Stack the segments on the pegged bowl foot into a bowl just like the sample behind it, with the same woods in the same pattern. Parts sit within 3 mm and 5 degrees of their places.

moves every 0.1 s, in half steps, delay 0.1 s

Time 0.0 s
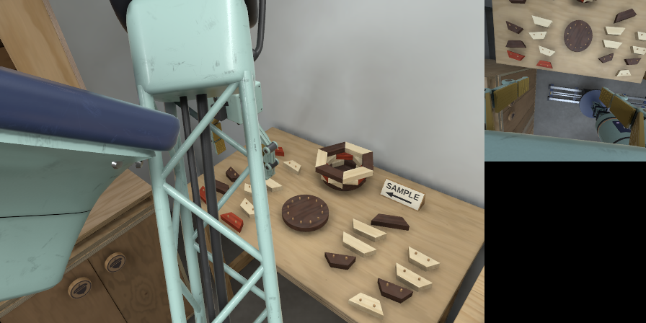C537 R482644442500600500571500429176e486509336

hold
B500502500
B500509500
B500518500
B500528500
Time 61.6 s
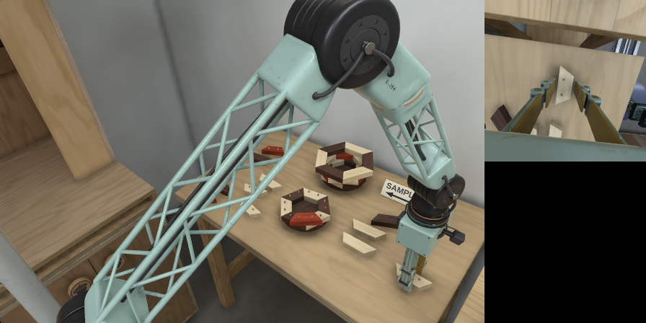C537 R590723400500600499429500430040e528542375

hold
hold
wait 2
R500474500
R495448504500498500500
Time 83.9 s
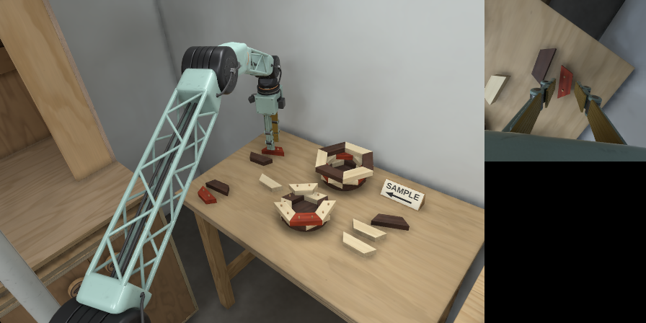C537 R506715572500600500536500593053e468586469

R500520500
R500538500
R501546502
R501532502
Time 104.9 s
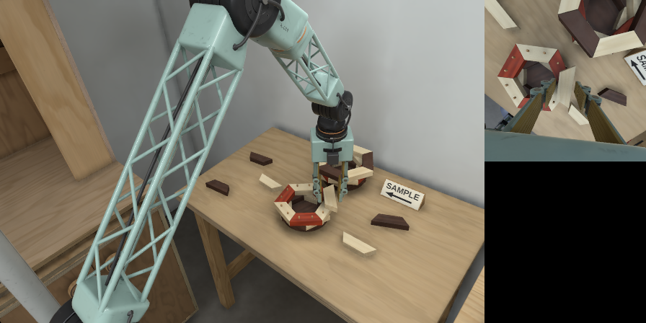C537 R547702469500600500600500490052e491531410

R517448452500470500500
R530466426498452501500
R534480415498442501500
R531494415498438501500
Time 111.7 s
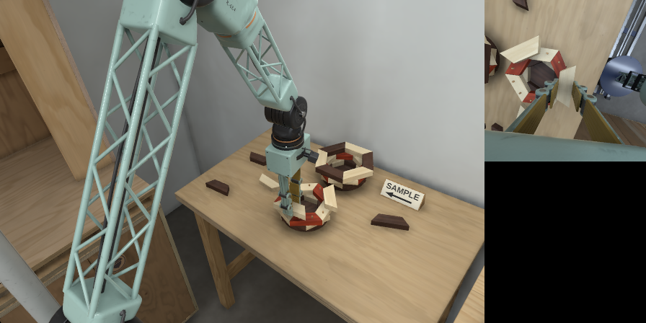C537 R514697454500600500442500418036e472515401

R503516500
R503522500
R500520500500502500500
R499518498
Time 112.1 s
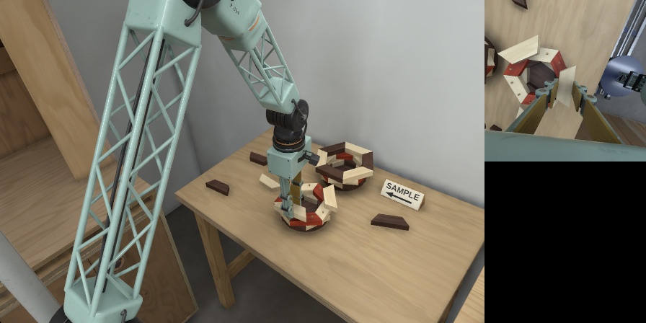C537 R514700454500600500442500418036e474518403

R500518500
R500516500
R500514500
R499508498
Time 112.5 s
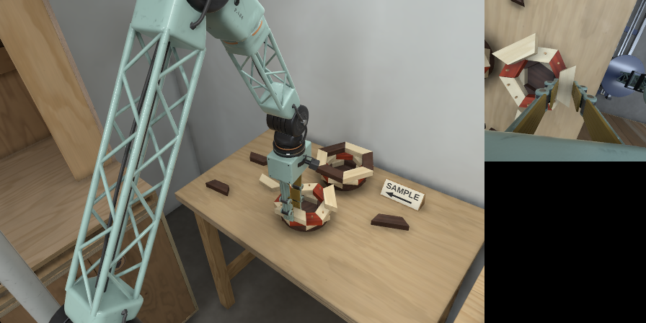C537 R514704454500600500441500419036e476519405

hold
hold
R500502500498500501516
hold
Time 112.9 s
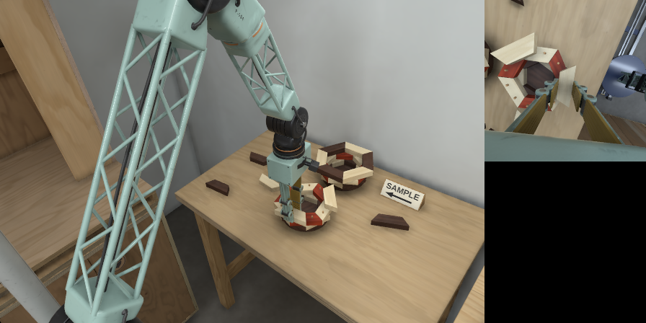C537 R514704454500600500441500419036e476519405

hold
R500502500
R500496500
R500474500
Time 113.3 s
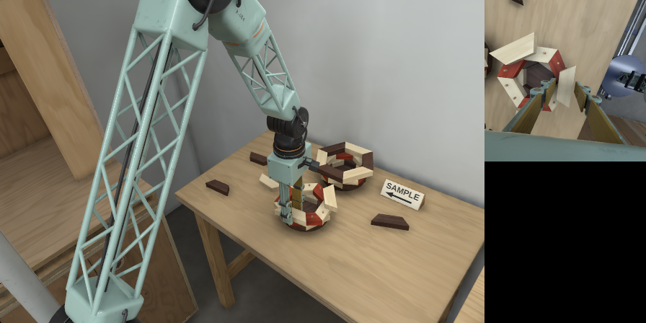C537 R514705454500600500441500419052e476520405

R494450505
R464446535
R430460569
R409476591499500498500
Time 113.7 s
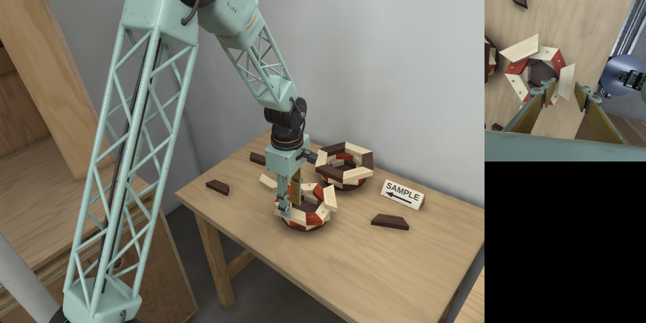C537 R510696458500600500441500419052e468515403

R403486593500502500500
R403504593
R403518593
R405528592503502503500
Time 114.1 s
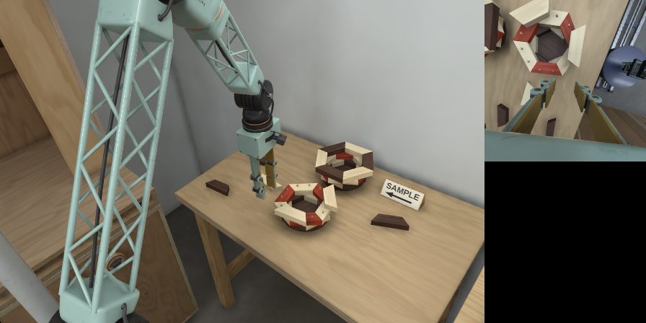C537 R490694477501600499440500420052e455517414

R403534593
R405538592
R406540591503502503500
R406544591
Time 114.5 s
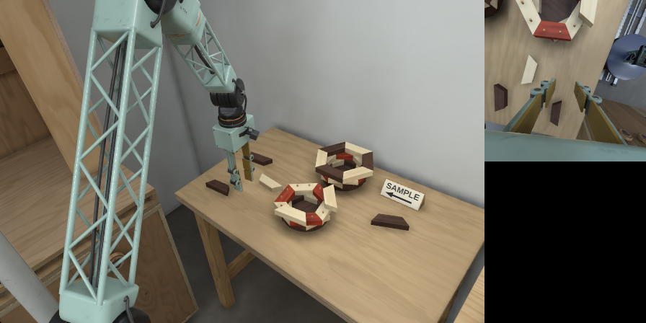C537 R470701496501600498440499420052e446525429

R409548588
R419546578
R434540565505502503500
R453534547
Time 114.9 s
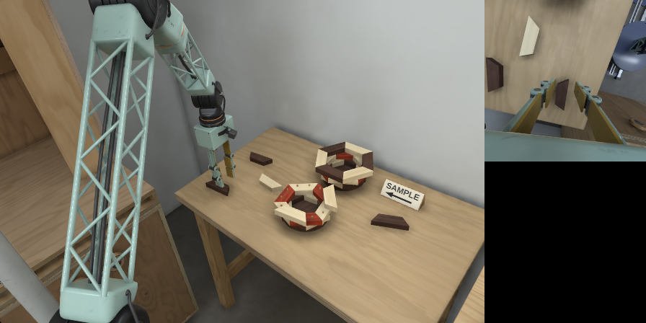C537 R453710513501600497439499421052e437535442

R469528528
R486516514
hold
hold
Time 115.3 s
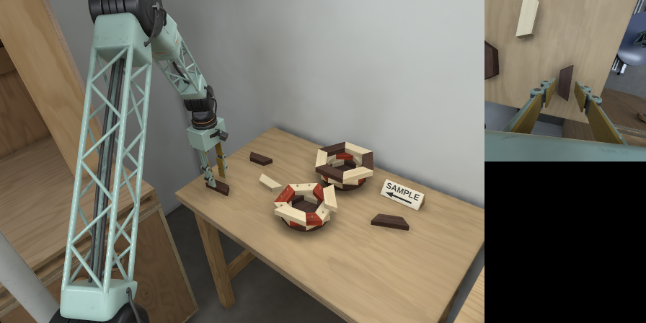C537 R447714519501600499438499421052e435539446

R500500500
R500504500
R500520500
R501538502
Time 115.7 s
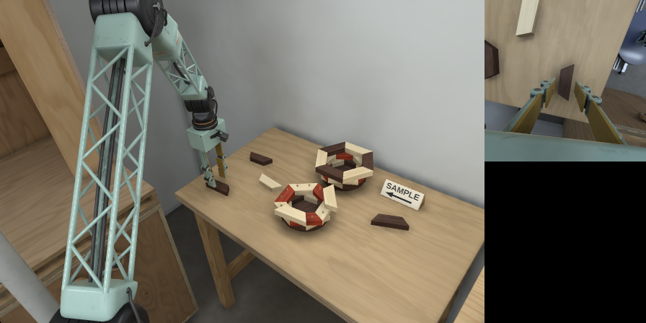C537 R447715519500600500438500421052e435539446

R501542502
R500532500
R499518498
R500512500
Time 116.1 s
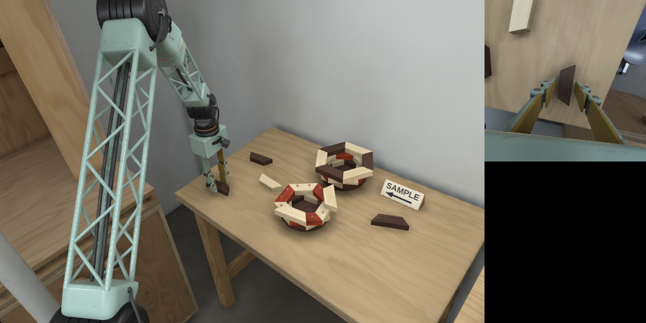C537 R447723519500600499438499421052e436543450

hold
hold
hold
R500500500500500500475
hold
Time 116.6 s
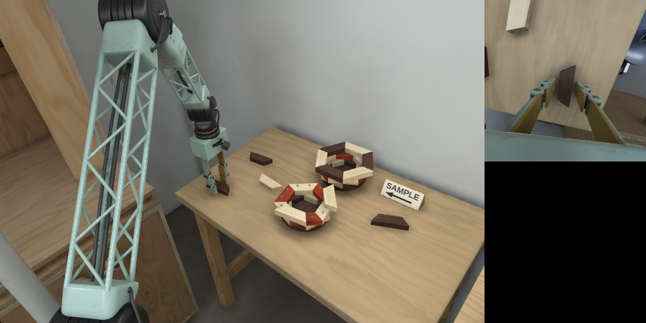C537 R447723519500600500438500421052e436544450

hold
hold
hold
hold
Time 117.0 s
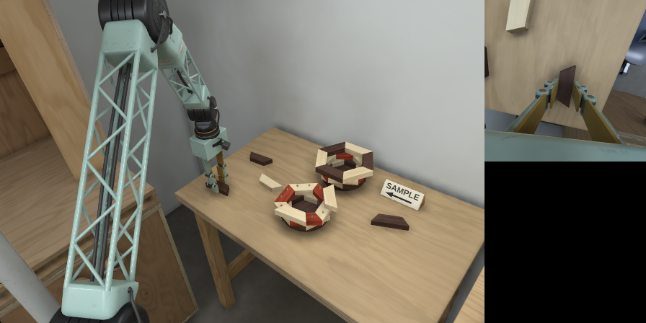C537 R447724519500600500438500421036e436544450

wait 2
R500474500
R505446496500502500500
R531426475500514500500
R561428452500526500500
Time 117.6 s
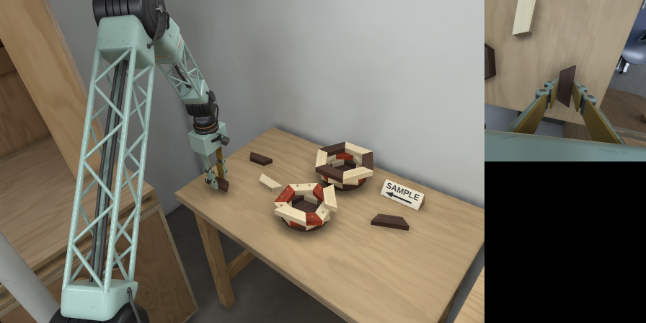C537 R449714517501600500435501424036e436537444

R583434434498538501500
R589438429498544501500
R591448428497548500500
R593452424494548499500
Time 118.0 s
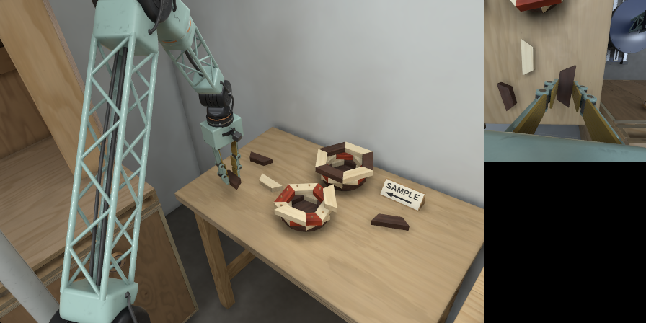C537 R467701503499600502415500447036e446526429

R595458424496550498500
R597466423496550498500
R597476423496552498500
R596488421496552498500
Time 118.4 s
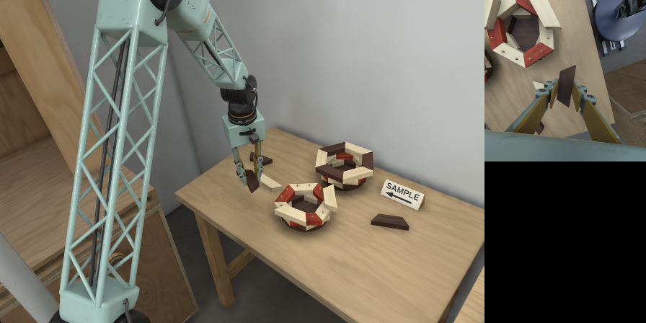C537 R487694487499600502402499481036e456519416

R588502430496546498500
R572514440496538498500
R554522458495524497500
R535520474496510495500
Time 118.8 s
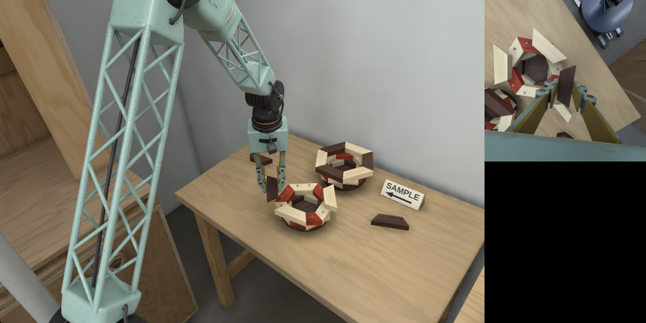C537 R502696474498600501400498508036e465519411

R515510487497504497500
R505504496
R500502500499500498500
hold
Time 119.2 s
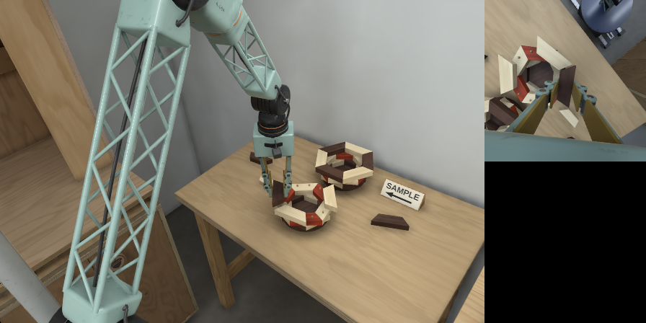C537 R504697473500600500400500510036e467519411

hold
R500508500
R502518499
R504524499
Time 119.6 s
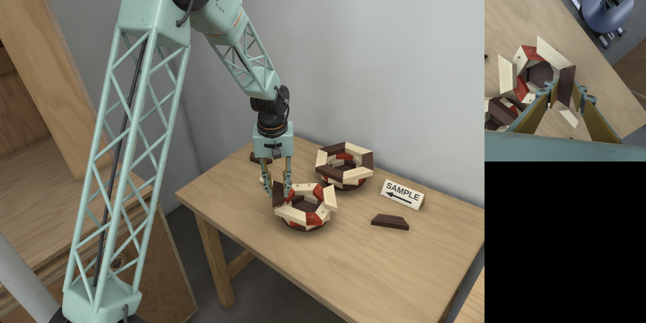C537 R505699473500600500400500510036e467520412

R504522499
R503518500
R502516499
R500514500
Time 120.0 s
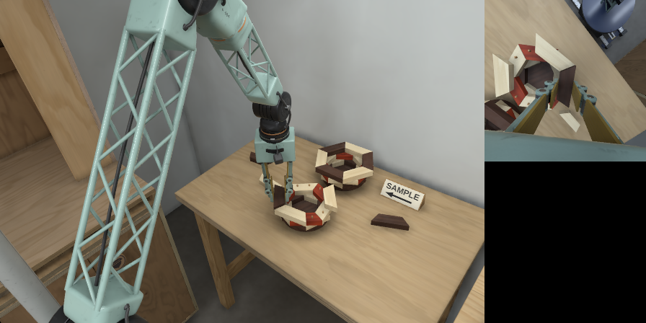C537 R505703472500600500400500510036e469522414

R500514500
R500510500
hold
hold
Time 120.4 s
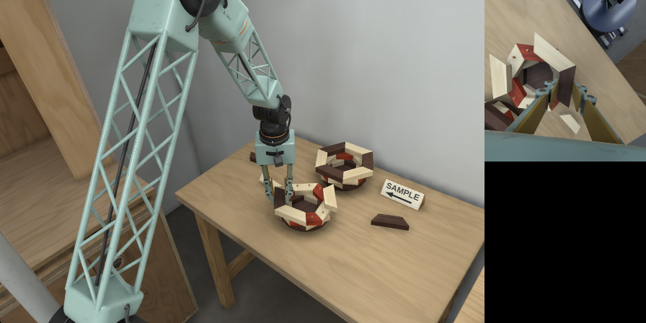C537 R505705473500600500400500510036e470523415

R500504500500500500516
hold
hold
hold
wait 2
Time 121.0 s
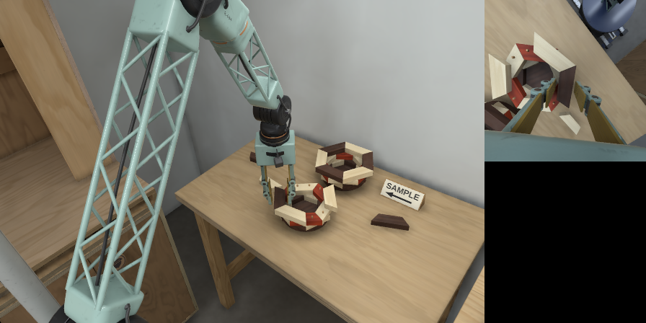C537 R505705472500600500400500510052e470523415

R500486500
R500462500
R495444519500490500500
R489446556500474500500
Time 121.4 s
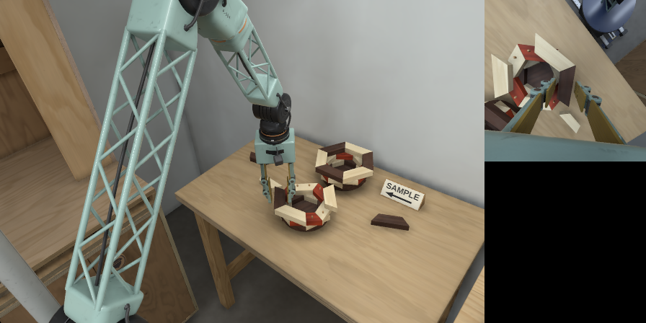C537 R505700473500600500400500509052e467520412

R483464589497458500500
R480480605497446500500
R479498606500442500500
R479514603501444502500
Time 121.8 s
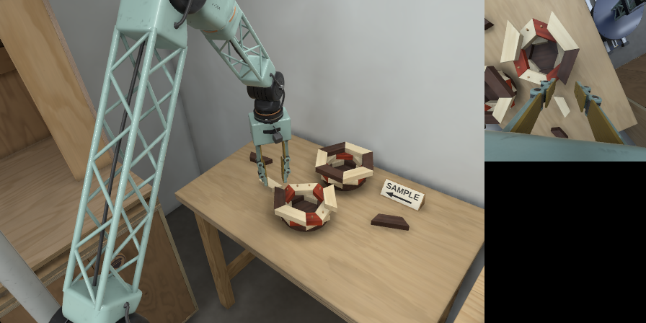C537 R502693491500600499403500477052e463524421

R481540593503448500500
R485566582503456500500
R488578564503464500500
R491576552506472501500
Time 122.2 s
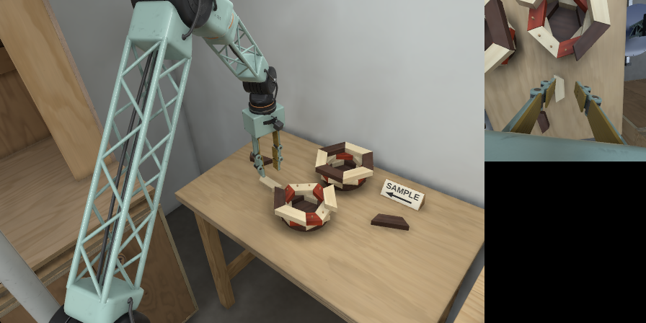C537 R498702509500600498416499445052e464537436

R493560539506482501500
R495544525506490501500
R497528515
R498512504504500499500
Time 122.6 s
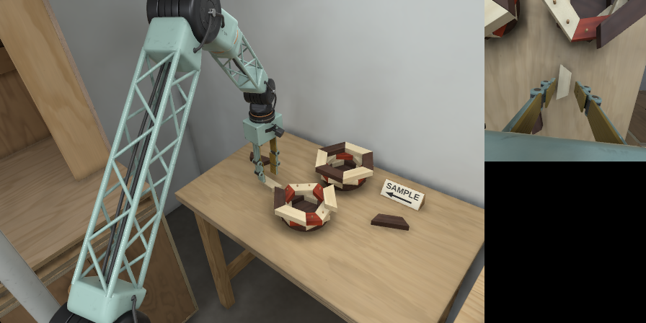C537 R497714516499600499424499435052e465544442

hold
hold
hold
R500520500
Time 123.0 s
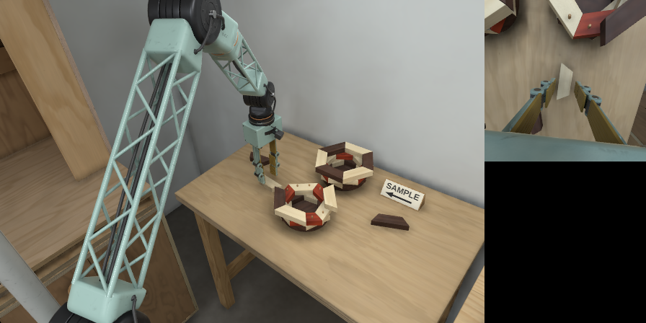C537 R497715516500600500423500436052e465544442

R500538500
R501544502
R500532500
R500518500
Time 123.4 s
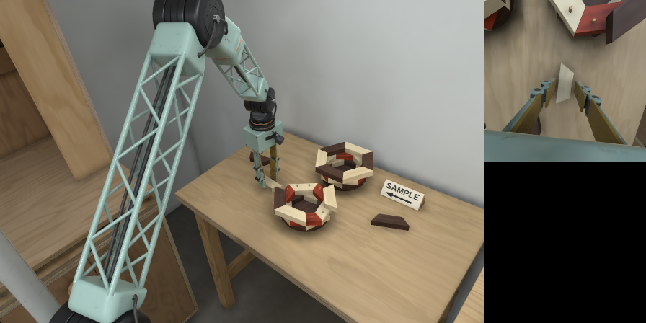C537 R497721517500600500423500436052e466548445

R500512500
hold
hold
R500500500500500500475
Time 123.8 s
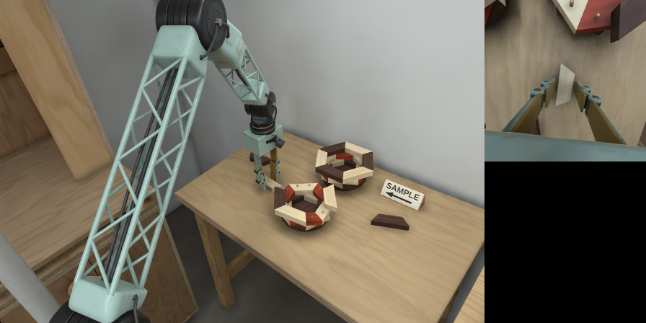C537 R497723517500600500423500436052e466549446

hold
hold
hold
hold
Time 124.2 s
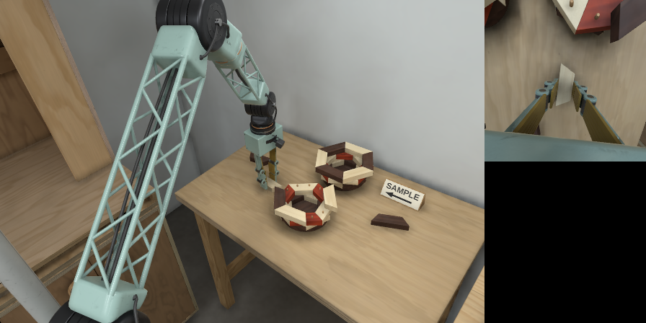C537 R497723517500600500423500436036e466549446

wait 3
R500474500
R500444497500498500500
R509408485500486500500
R519394476500472500500
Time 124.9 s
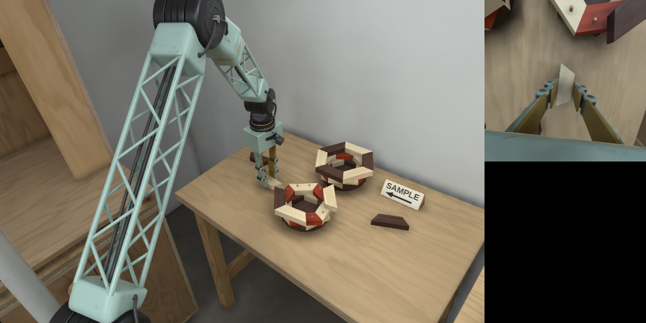C537 R497716516500600501424501435036e465543441

R527396467498456501500
R531414462496446501500
R534442459496438501500
R534464456497434500500
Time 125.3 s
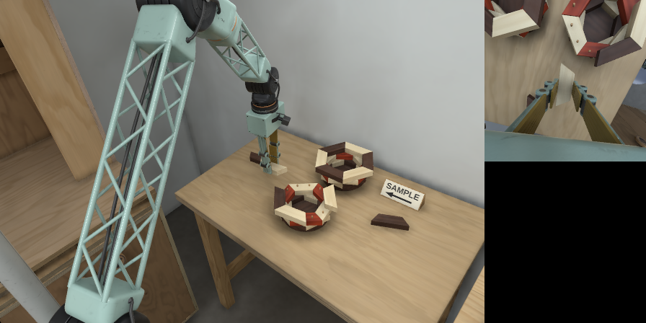C537 R502696509500600501450501413036e465531429

R537484457497432500500
R534498456497434500500
R534506456497434500500
R534506456499434498500
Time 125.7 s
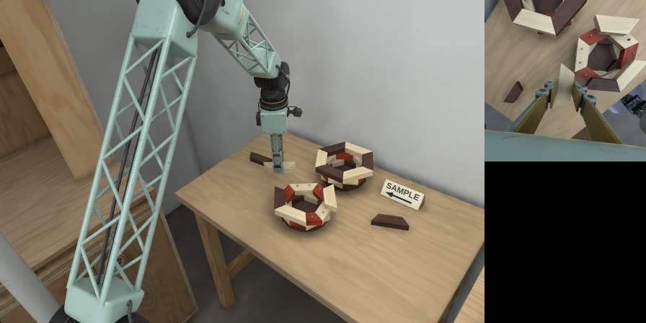C537 R510693500500600500497500400036e469528423

R531508462499442498500
R524512467499452498500
R519514476499466498500
R513514481499480498500
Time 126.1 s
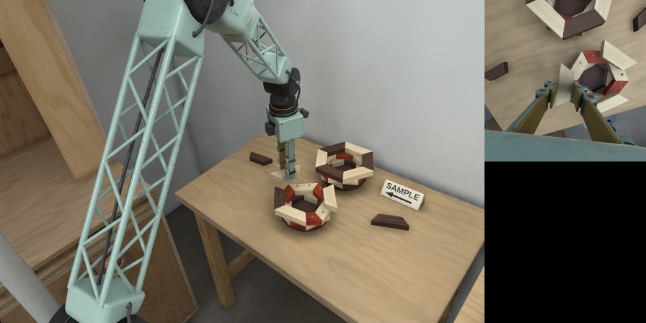C537 R515695492500600501537501407036e472528420

R507508489
R502502496500498500500
hold
hold
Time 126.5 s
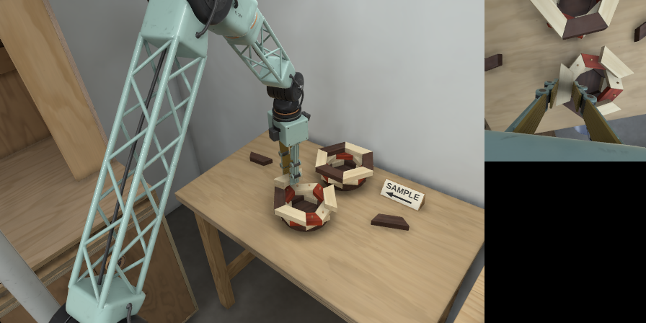C537 R517697490500600500542500409036e473528420

R500508500
R502518499500498500500
R502524496
R503520495
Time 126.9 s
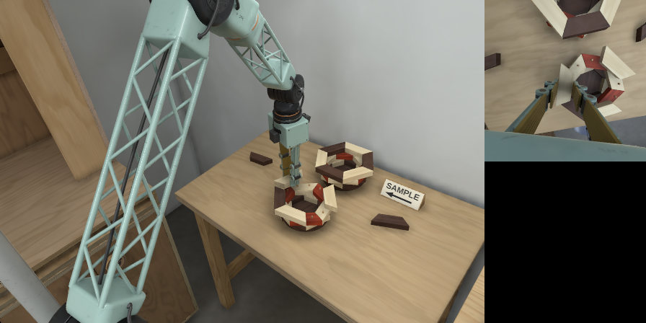C537 R517700490500600500543500410036e474530421

R502518496
R500518497
R499518498
R500514500
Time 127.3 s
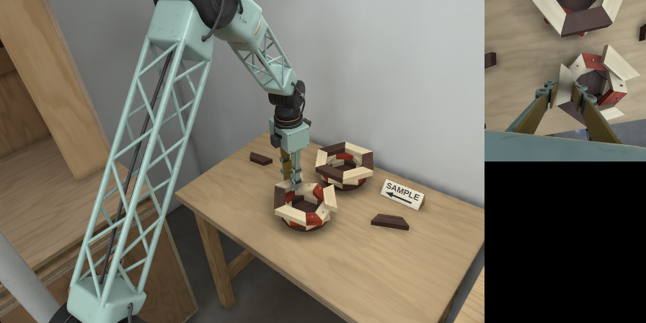C537 R517704489500600500543500410036e475531423

R500508500
hold
hold
R500504500500500500516
hold
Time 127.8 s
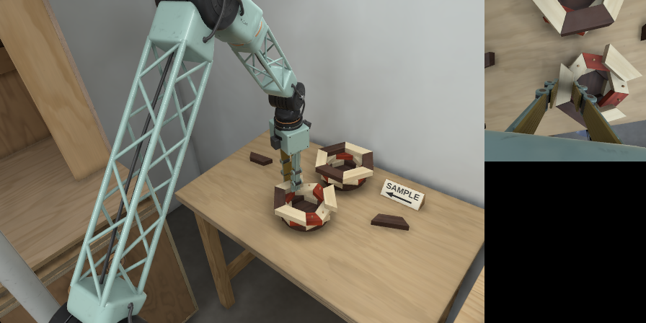C537 R517704489500600500543500410036e476532423

hold
hold
hold
hold
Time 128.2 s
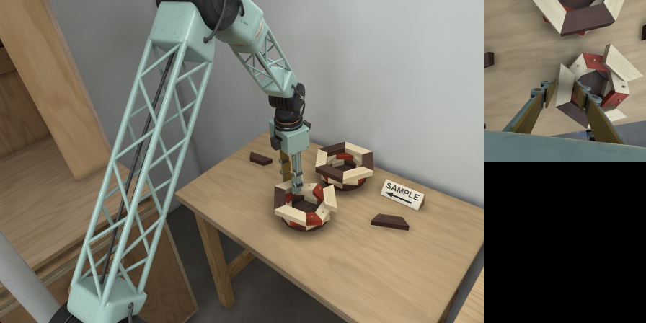C537 R517705489500600500543500410052e476532423

R500486500
R500460500
R489444525500510500500
R472448567500526500500
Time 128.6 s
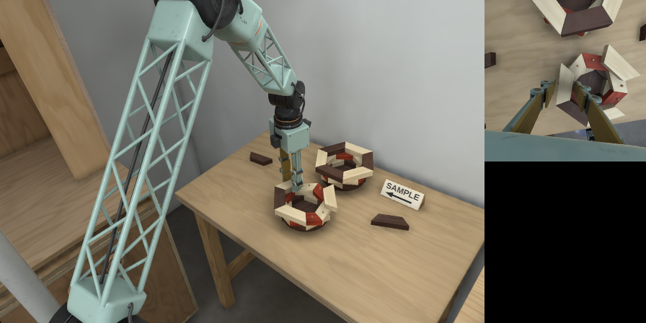C537 R517700490500600501542501409052e473529421

R458466603497542500500
R451478616497552500500
R450496619500558500500
R452518620501558502500
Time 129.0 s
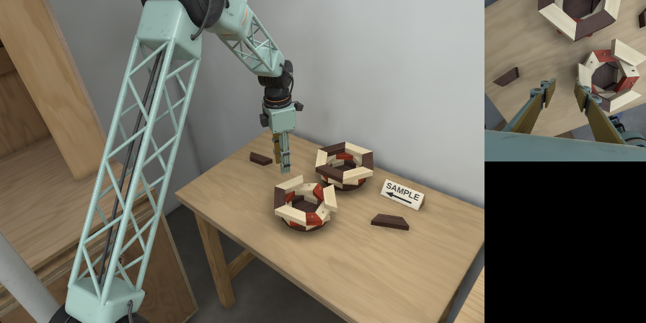C537 R509692510500600499512499401052e466534431

R452534618503556500500
R452546618504556499500
R451552613504554499500
R454558611504552499500
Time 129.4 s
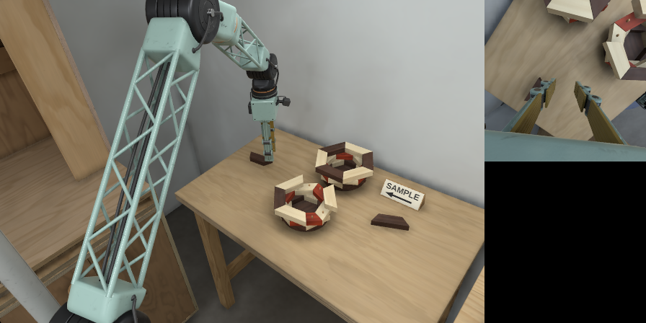C537 R499699534500600498471498404052e462549448

R458558603506550501500
R463554590506542501500
R472546567507530499500
R481540547507516499500
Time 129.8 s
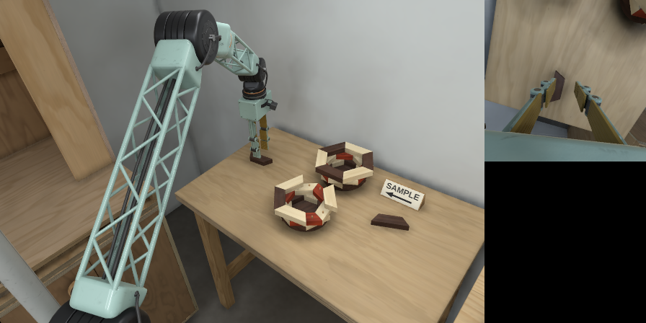C537 R491710554500600497441498419052e459566461

R489524525
R497512513
R500502503503500500500
R500500500
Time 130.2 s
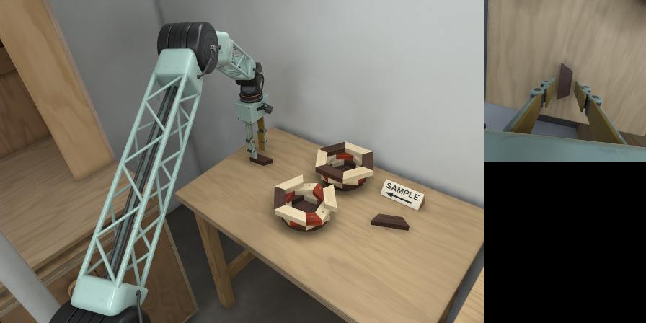C537 R489714559500600499438499422052e458568463

hold
R500512500
R501530502
R501542502
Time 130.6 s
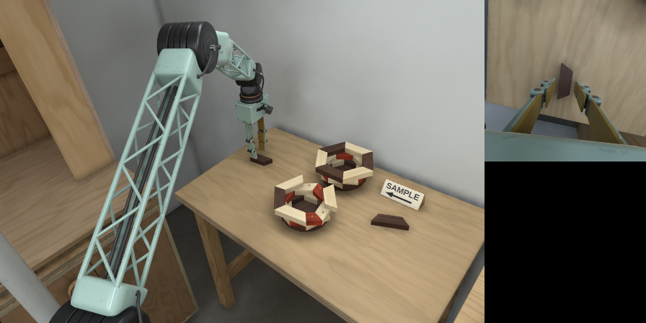C537 R489716558500600500438500422052e459570464

R500538500
R499526498
R500516500
hold
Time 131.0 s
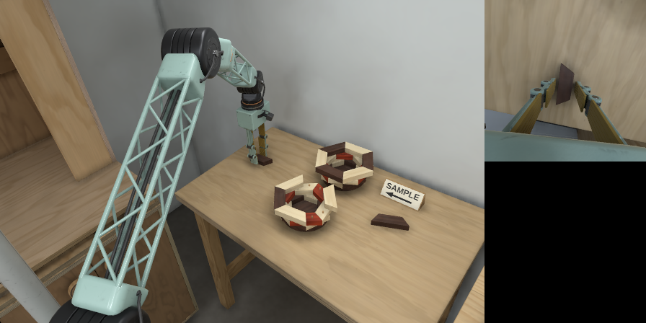C537 R489723558500600499438499422052e459573465

hold
R500500500500498500475
hold
hold
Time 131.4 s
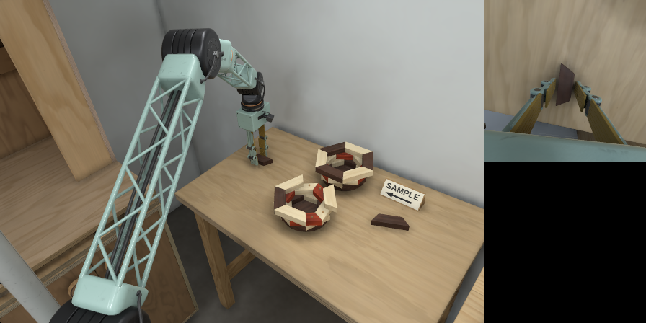C537 R489723559500600500438500421050e459573465

hold
hold
hold
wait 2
R500474500
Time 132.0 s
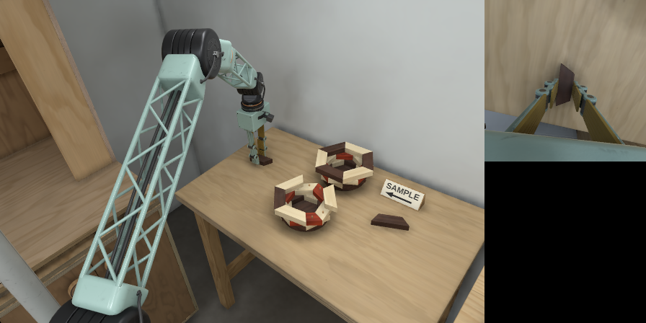C537 R489723559500600500438500421036e459573465

R503446495
R523424468
R544424437500500500500
R559428415
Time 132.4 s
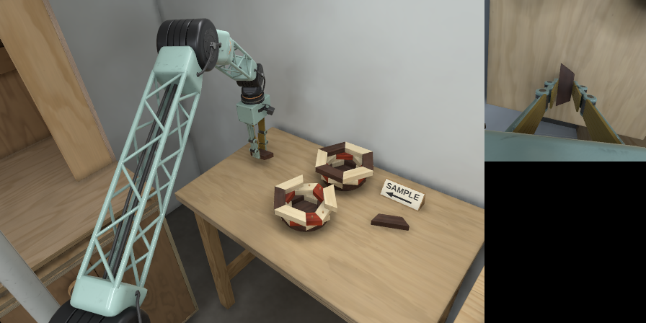C537 R493711552501600501439501421036e460562458

R565430410498498501500
R567440408
R567444406494498502500
R569448404494498499500
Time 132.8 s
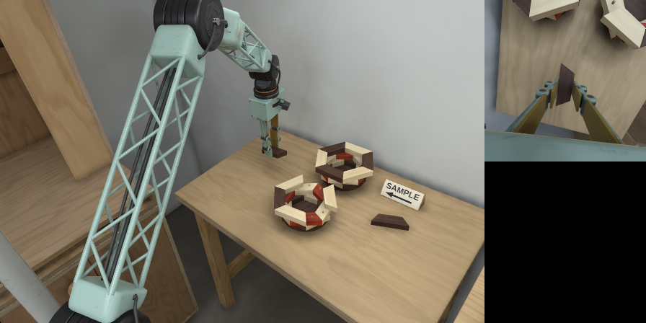C537 R507697533500600502440502420036e467546443

R570456403494496499500
R572474399
R575496396496498501500
R575510396496498501500
